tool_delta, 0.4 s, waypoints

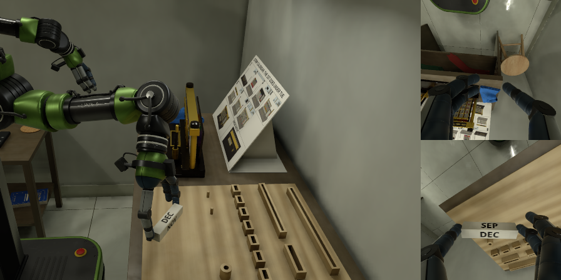R -66 505 584, 17 98 -5, 28 0 96, 101, tips 0 -59 145, 12 67 147, -12 52 148. L -402 485 1249, 47 88 6, -13 1 99, 39, tips 0 29 145, 12 -28 146, -12 -28 147. Base. Camera 1423, 4 48 88, 100 -7 0

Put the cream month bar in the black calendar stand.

R499500496500500501485t500518501i500500500m500475499 L498500496500500500499t500499500i500501500m500500499 B500500500
